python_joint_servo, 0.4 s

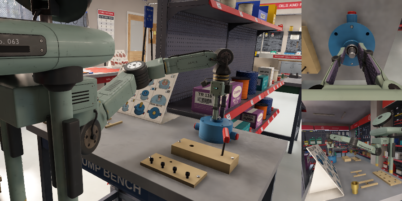R joints -15 112 87 65 -109 -101 38, 796 -204 108, 0 0 -100, 100 -1 0, 33. Torso joints 595. Base. Camera -161 -561 399, 78 58 -24, 61 -79 3
arm.servo_j([-0.270, 1.958, 1.520, 1.142, -1.907, -1.768, 0.662])
arm.gripper.move(0.033)
torso.move(0.595)
base.move(0.000, 0.000, 0.000)

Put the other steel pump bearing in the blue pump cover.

arm.servo_j([-0.282, 1.957, 1.514, 1.162, -1.907, -1.762, 0.655])
arm.gripper.move(0.029)
